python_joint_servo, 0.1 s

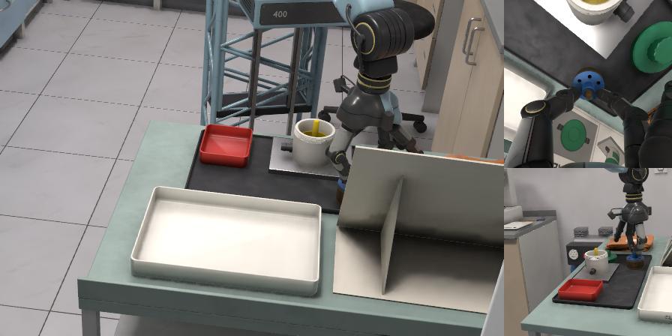R joints 32 49 40 88 -36 57 -84, 801 -85 80, 0 0 -100, -23 97 0, 25, tips 0 -25 176, 30 125 157, 0 24 178, -30 125 157. Torso joints 490. Camera 2030 -696 920, -80 26 -54, 26 96 8
arm.servo_j([0.565, 0.856, 0.707, 1.538, -0.632, 0.991, -1.472])
arm.gripper.move(0.025)
arm.move_thumb(0.000, -0.025, 0.176)
arm.move_index(0.030, 0.125, 0.157)
arm.move_middle(0.000, 0.024, 0.178)
arm.move_ring(-0.030, 0.125, 0.157)
torso.move(0.490)

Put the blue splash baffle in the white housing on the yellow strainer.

arm.servo_j([0.564, 0.860, 0.702, 1.543, -0.636, 0.979, -1.470])
arm.gripper.move(0.018)
arm.move_thumb(0.000, -0.021, 0.175)
arm.move_index(0.030, 0.123, 0.158)
arm.move_middle(0.000, 0.019, 0.177)
arm.move_ring(-0.030, 0.124, 0.158)
